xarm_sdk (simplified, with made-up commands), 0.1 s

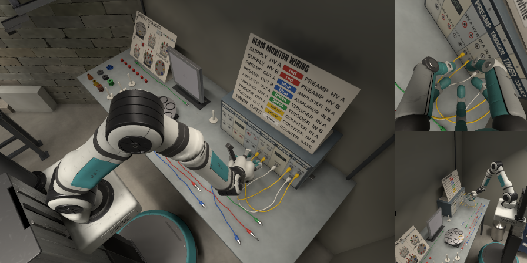R 586 -203 186, 70 22 -68, 19 -97 -13, 43, tips 0 -29 146, 28 -9 147, 17 24 147, -17 24 147, -28 -9 147. Base. Camera 186 -435 1064, 34 46 -82, 74 -67 -7
arm.set_servo_cartesian([586.0, -203.4, 186.3, -169.5, -46.4, 3.5])
arm.set_gripper_position(229)
arm.move_thumb(0.0, -29.1, 146.2)
arm.move_index(28.0, -9.4, 146.6)
arm.move_middle(17.1, 23.9, 146.5)
arm.move_ring(-17.1, 23.9, 146.6)
arm.move_little(-28.1, -9.2, 146.7)
base.move(0.0, 0.0, 0.0)

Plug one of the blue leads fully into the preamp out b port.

arm.set_servo_cartesian([570.9, -155.5, 171.2, -168.2, -44.8, 9.0])
arm.move_thumb(0.0, -29.2, 146.2)
arm.move_index(28.1, -9.5, 146.5)
arm.move_middle(17.1, 24.0, 146.5)
arm.move_ring(-17.1, 24.0, 146.5)
arm.move_little(-28.0, -8.6, 146.5)
base.move(0.1, 0.0, 0.0)
